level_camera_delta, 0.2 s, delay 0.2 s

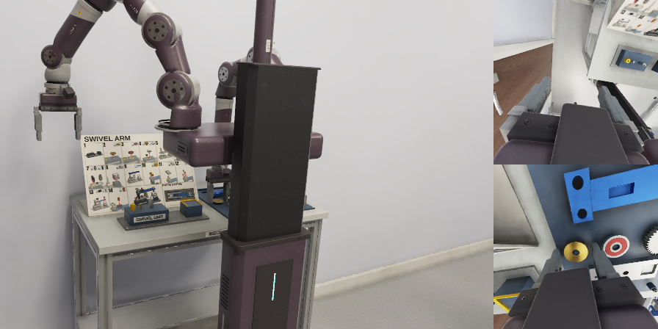R -79 531 1630, 0 100 -1, 86 0 51, 59. L -534 239 1229, 0 100 -1, 86 1 51, 94. Base. Camera 551, 2 23 97, 100 -7 0

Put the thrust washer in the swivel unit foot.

R500500500500500500481 L500500500 B500500500
